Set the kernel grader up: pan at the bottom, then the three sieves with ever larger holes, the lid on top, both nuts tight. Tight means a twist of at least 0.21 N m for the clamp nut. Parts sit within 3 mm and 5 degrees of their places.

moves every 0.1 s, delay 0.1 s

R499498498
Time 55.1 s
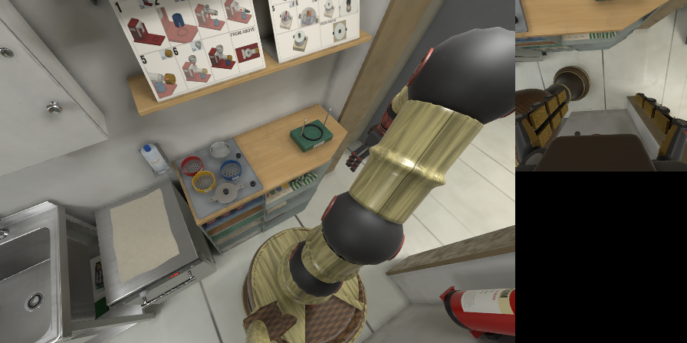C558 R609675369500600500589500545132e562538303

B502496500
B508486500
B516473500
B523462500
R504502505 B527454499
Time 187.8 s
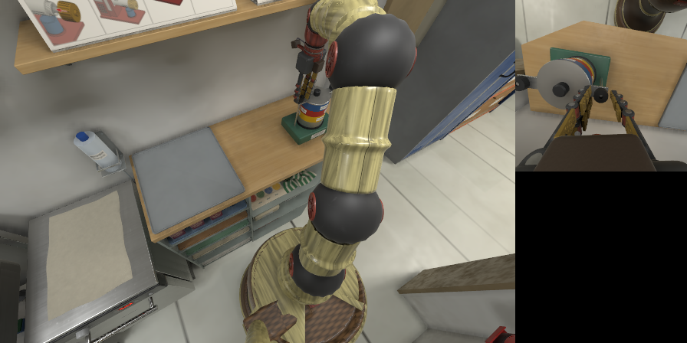C558 R546637424497600504439501421040e540541320

R500498498502439497500
R499498498502439497500
R499498498501439497500
R500498499501439497500
R500498499501439498500
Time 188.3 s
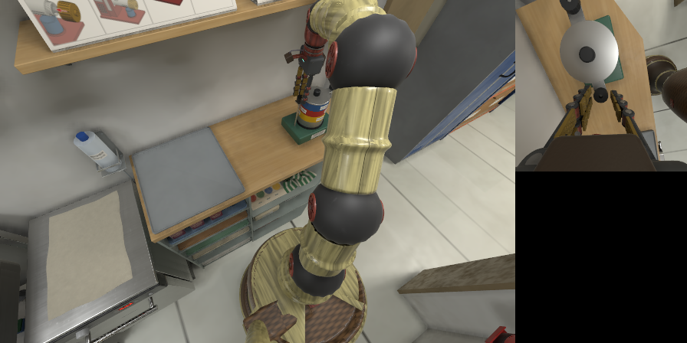C558 R546637424498600504544504411040e540542320

R500498498502439498500
R500498498502439497500
R499498498502439497500
R499498499502439497500
R499499499502439497500
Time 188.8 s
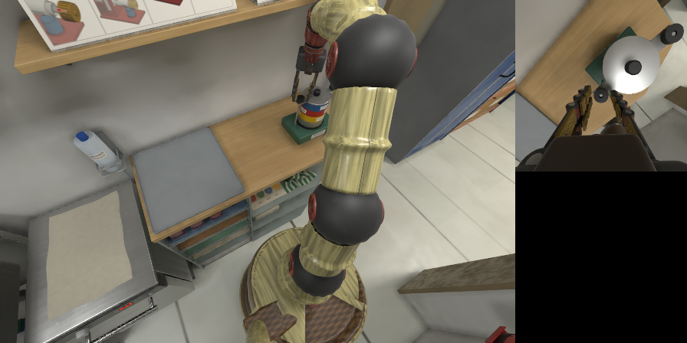C558 R546637424497600504600503501040e540541320

R500498498501439497500
R500498498501439497500
R500498499502439498500
R499499498502439498500
R499498498502439497500
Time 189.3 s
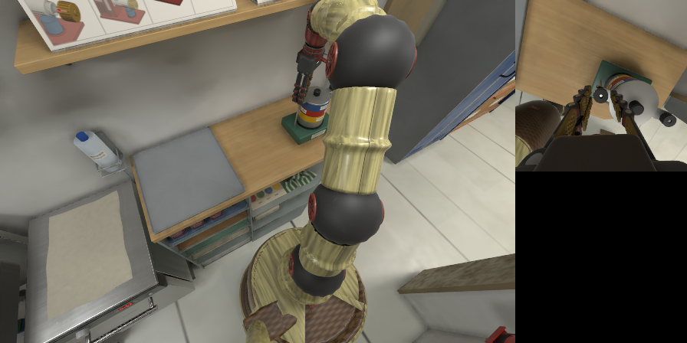C558 R546637424497600504542498591040e540542320

R499498498502439497500
R500498499502439497500
R500498499502439497500
R500498498502439497500
R499498498501439498500
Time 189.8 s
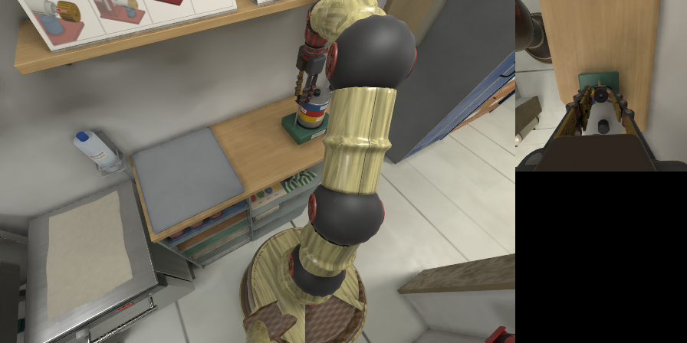C558 R546637424498600504437495577040e540542319

R499498498501444498460
R500499499501464498500
R500499498501486499500
R499498498
hold
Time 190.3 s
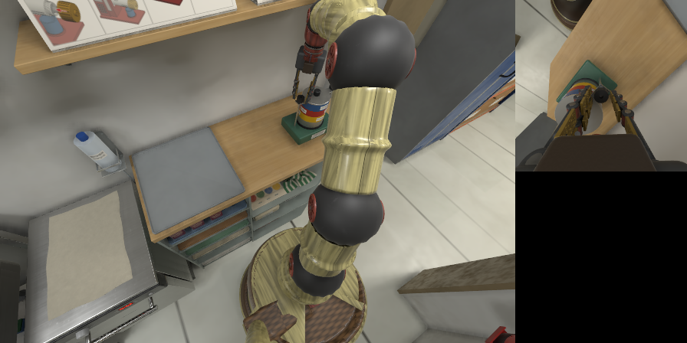C558 R546637424497600504406496533033e540542320

hold
hold
hold
hold
hold
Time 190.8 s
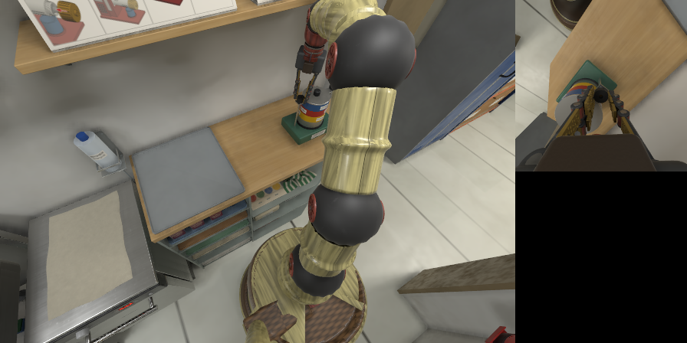C558 R546637424497600504406496533028e540542320

R500498498500525501500
R500498498499550502500
R500499498498560503500
R500499498499561504500
R500499498499561504500
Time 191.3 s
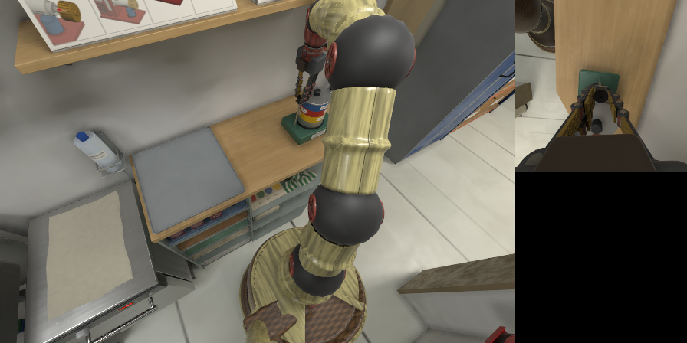C558 R546637424498600504458496591028e540542320

R500499498499561503500
R500499498499561503500
R499499498499561503500
R499499498498561503500
R499499498498561503500
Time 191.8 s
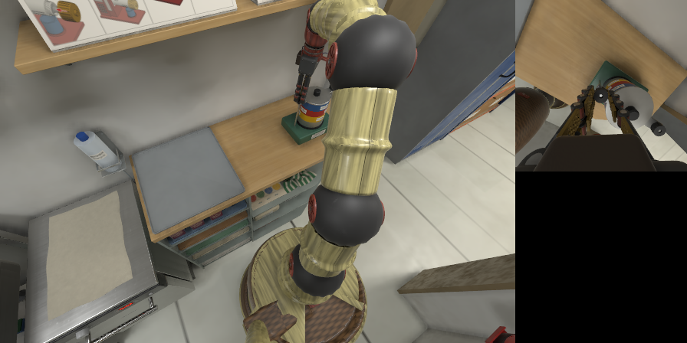C558 R546637424498600505563498577028e540542319

R499499498498561504500
R499498498498561504500
R499498499498561504500
R499498499499561504500
R499498499499561504500
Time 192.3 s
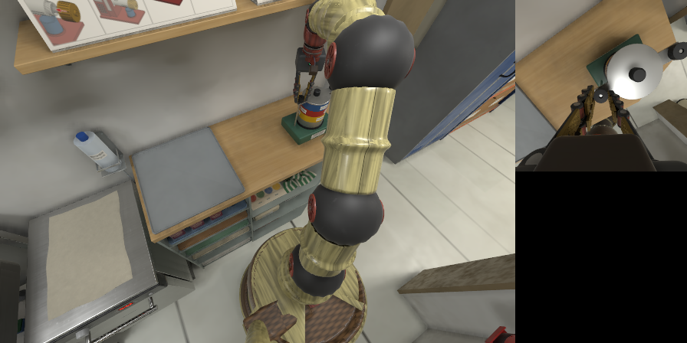C558 R546638424499600504597502477028e539542320

R499498499499561504500
R499498499500561504500
R499498499500561504500
R499498499500561504500
R500498499500561504500
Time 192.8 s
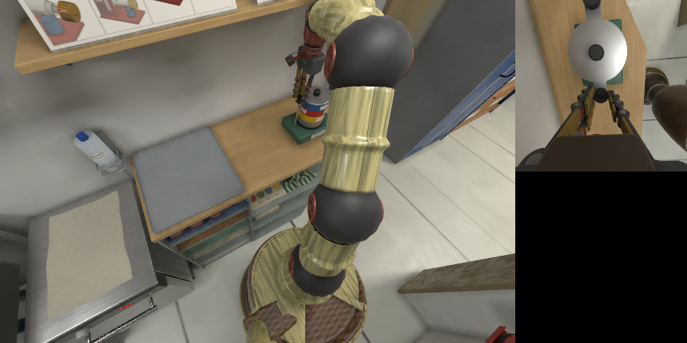C558 R546638424498600502522503402028e540542321

R499498499500561503500
R499498499500561503500
R499498499499561503500
R500498499499561503500
R500498499498561503500
